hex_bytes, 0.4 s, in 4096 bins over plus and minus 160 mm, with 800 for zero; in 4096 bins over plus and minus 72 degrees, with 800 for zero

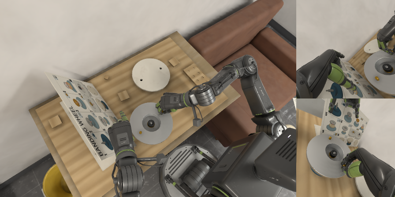R 131 765 278, -11 99 2, -99 -11 10, 0, tips 17 41 123, 25 56 125, 5 55 125, -10 43 55, -22 41 51. L -38 667 173, -10 90 42, 24 43 -87, 71, tips 15 12 123, 15 -104 124, 6 -43 74, -10 -40 67, -21 -39 60. Base. Camera 904, 7 91 41, 100 -8 0

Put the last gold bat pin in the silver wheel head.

83F7C37FA800800800FFF800800800800800800800800800800800800800800800800800800800800800438800800800800800800800800800800800800800800800800800800
